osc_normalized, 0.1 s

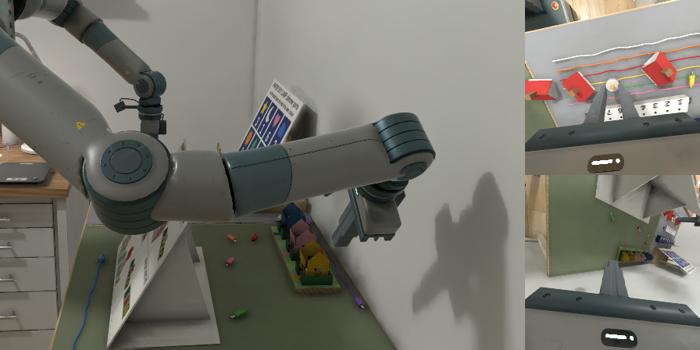R 690 -316 1022, -5 65 -76, -5 76 65, 0. L 383 534 863, 0 -1 -100, 3 100 -1, 27. Base. Camera 393 -1230 1412, 17 94 -29, 99 -16 5

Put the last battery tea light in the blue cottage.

[0.000, 0.000, 0.000, 0.000, 0.000, 0.000, 1.00, 0.003, -0.010, -0.001, 0.000, 0.000, 0.000, 0.58, 0.000, 0.000, 0.000]
